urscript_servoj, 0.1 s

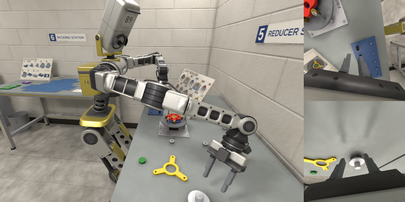R joints 88 40 -116 37 -87 95 -40, 485 -504 58, -38 -27 -88, 58 -82 0, 56. L joints 96 33 -100 121 -89 82 -41, 345 85 107, 1 -1 -100, -79 61 -1, 23. Torso joints 378. Base. Camera 275 -854 485, 0 93 -38, 100 0 1
servoj([1.5442, 0.6956, -2.0183, 0.6386, -1.5179, 1.6575, -0.6917]) # right
rq_move(126) # right
servoj([1.6773, 0.5838, -1.7404, 2.1098, -1.5569, 1.4239, -0.7090]) # left
rq_move(202) # left
set_torso([0.378])
set_base([0.000, 0.000, 0.0000])

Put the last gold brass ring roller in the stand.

servoj([1.6528, 0.7977, -1.7794, 2.1984, -1.6095, 1.4112, -0.8149]) # left
set_base([0.000, 0.000, -0.0003])
